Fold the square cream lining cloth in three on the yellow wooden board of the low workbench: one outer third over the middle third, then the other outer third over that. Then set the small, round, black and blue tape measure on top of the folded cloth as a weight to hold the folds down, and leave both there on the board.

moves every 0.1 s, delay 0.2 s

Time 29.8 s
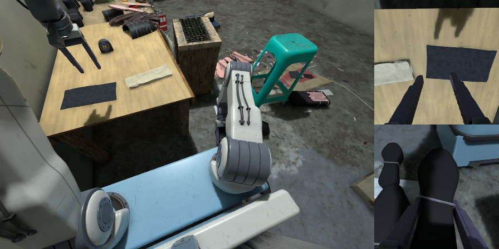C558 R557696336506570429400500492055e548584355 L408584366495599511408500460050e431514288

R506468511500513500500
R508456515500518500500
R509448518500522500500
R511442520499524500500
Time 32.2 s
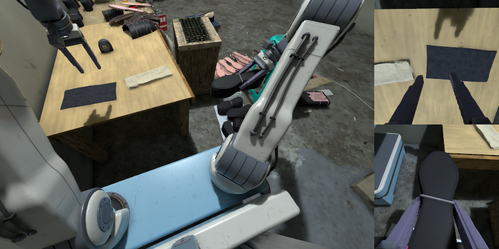C558 R558607372430570484478500598055e567529327 L408584366495599511408500460050e431514288

R440477534500520501500
R434487534500517501500
R431494533500514501500
R429498532500512501500
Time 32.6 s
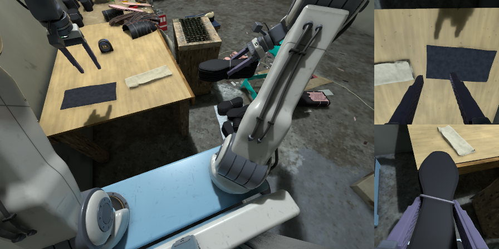C558 R544596383429570503504500600055e558520322 L408584366495599511408500460050e431514288

R429500531500511501500
R429501531500511500500
R429501531500511500500
R429502531500511500500
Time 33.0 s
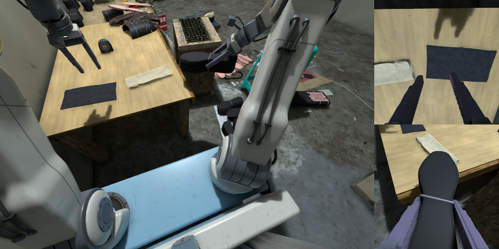C558 R522595393430570513519500598055e547517323 L408584366495599511408500460050e431514288

R429502532500511501500
R429502532501511501500
R429501532501511501500
R429501532501511500500
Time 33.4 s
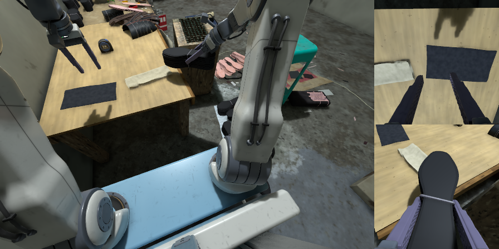C558 R501596403432570521530501595055e537517325 L408584366495599511408500460050e431514288

R429501532501511500500
R429501532501511500500
R429501532501511501500
R429501532501511500500
